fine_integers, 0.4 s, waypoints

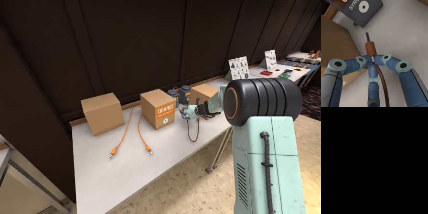R 596 -244 71, 76 8 -65, -58 -37 -73, 6, tips 0 -14 145, 9 3 146, -9 3 146. Base. Camera 63 174 564, 76 -34 -55, -41 -91 0
59588,-24379,7053,-20531,13389,-8744,600,0,-1409,14479,906,266,14631,-908,267,14616,0,0,0

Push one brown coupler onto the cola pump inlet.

66717,-28234,5631,-22855,10611,-9003,0,0,-1315,14440,115,70,14240,-100,29,14224,1,9,0
